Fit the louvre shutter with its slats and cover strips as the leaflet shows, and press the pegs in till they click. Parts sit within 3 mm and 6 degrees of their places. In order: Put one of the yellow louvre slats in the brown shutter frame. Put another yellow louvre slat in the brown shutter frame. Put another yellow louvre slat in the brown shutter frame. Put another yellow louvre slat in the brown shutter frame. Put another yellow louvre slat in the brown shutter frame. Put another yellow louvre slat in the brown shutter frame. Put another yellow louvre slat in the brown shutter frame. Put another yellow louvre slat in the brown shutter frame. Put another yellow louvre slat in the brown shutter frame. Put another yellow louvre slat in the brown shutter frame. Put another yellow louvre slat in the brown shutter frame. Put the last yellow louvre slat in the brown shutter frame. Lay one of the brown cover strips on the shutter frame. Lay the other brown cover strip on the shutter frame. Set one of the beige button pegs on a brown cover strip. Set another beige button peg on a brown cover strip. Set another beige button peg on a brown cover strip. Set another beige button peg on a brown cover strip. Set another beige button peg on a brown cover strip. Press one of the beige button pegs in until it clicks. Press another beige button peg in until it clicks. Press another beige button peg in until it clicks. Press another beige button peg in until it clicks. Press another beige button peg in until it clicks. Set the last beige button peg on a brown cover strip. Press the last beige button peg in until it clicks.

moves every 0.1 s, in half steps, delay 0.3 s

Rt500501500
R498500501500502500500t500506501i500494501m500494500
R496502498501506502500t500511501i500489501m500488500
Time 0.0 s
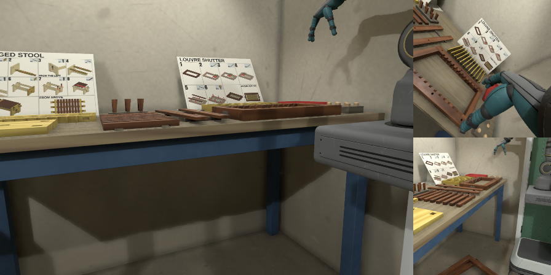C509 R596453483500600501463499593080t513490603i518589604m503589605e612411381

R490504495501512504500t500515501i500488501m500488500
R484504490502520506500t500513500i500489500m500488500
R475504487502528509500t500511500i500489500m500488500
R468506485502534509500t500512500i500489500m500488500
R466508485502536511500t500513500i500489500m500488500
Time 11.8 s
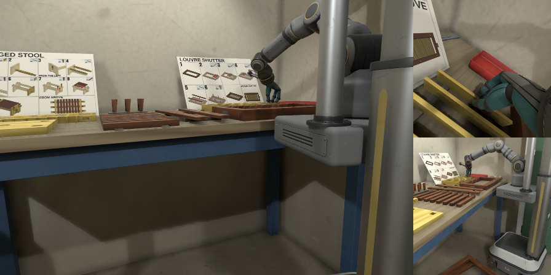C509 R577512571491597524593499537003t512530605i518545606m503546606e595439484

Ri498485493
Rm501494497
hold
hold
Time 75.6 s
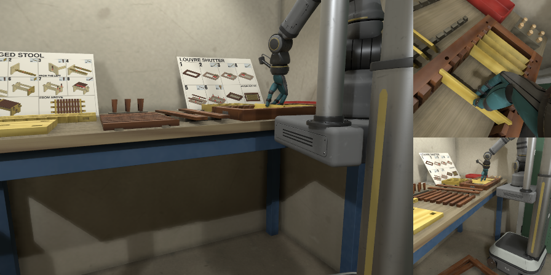C509 R559511501446584500580552530003t512532605i518547606m503547605e595411436

Rt500496500i500504500m500504500
Rm500502500
Rm500501500
hold
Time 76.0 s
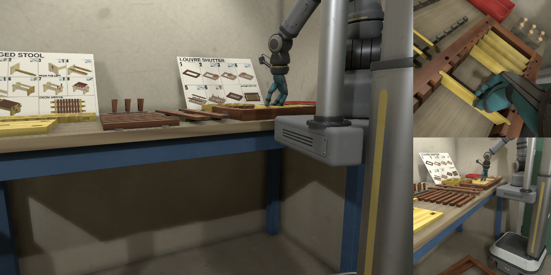C509 R559510501446584500580552530008t512529605i519550606m503551605e595411436

Ri499500500
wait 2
R504494502
R507486505
R512474508
R515464514
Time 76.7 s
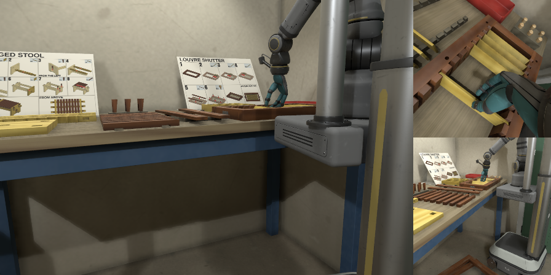C509 R559510501446584500580552530012t512527605i518552606m503552605e595411436

R506458534500500497500
R492458558500500494500
R478468585504500486500
R468482604509502477500
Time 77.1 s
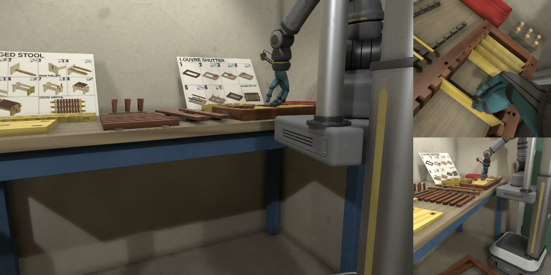C509 R560505504446584500580551530012t512527605i518552606m503552605e593411432

R465494615513502470500
R462504618515502466500
R464504614514502464500
R462502609514502464500
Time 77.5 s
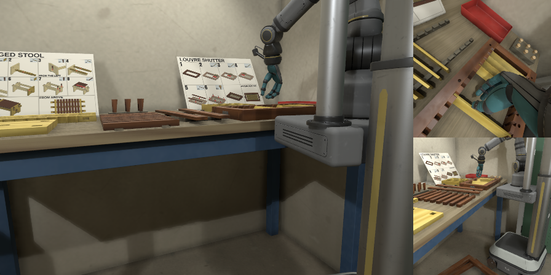C509 R557501517454589502585543531012t512527605i518552606m503552605e601413447

R464498611514502464500e434580592
R462498612514502464500e422588581
R462502612512500465500e411600569
R464510602514500467500
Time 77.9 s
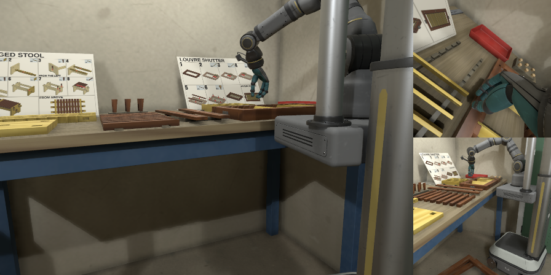C509 R550501539476597510592520533012t512527605i518552606m503552605e594427474

R474528573510500475500
R484544540
R493548517
R498540504
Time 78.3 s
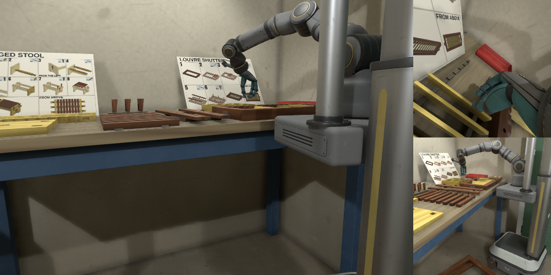C509 R545502555493599516595501533012t512527605i518552606m503552605e583441483

R498526501
R501516502
R501508502
hold
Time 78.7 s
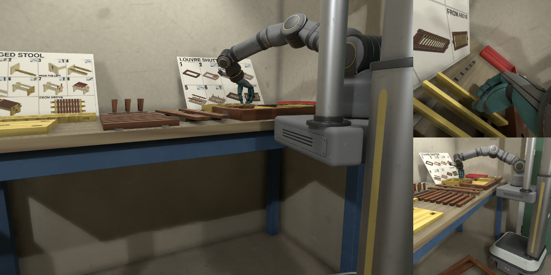C509 R544510559497598517595497532012t512527605i518552606m503552605e577449485

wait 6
Rt500507500i500494500m500496501
hold
Rt500507499i500494500m500495500
Rt500507499i500493499m500494499
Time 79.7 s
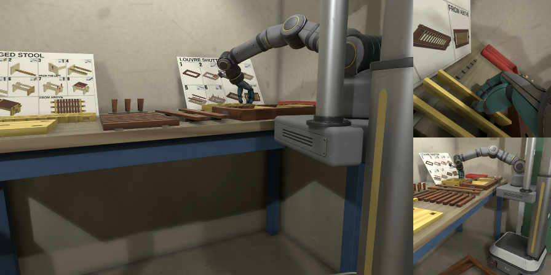C509 R544512559497598518594497533012t512527605i518552606m503552605e576450486

Rt500504499i500497499m500498499
Rt501508498i500495498m501498499
Rt502512495i499494497m501498498
Rt501512496
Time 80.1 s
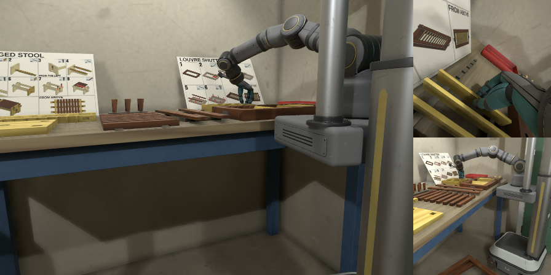C509 R544512559497598518594497533003t512531605i518546606m503547606e576450486

Rt501511496m500497498
Rt501510497
R503498500
R503494500
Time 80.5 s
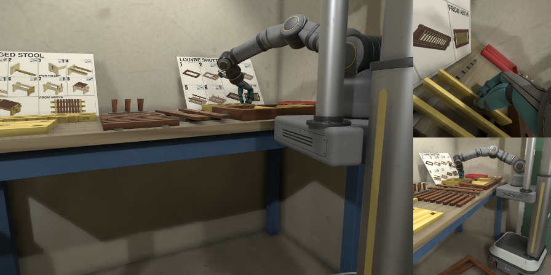C509 R544512559497598518594497533002t513533605i517546606m504548605e576450486

R503488500
R503482500
R503474500
R504464499
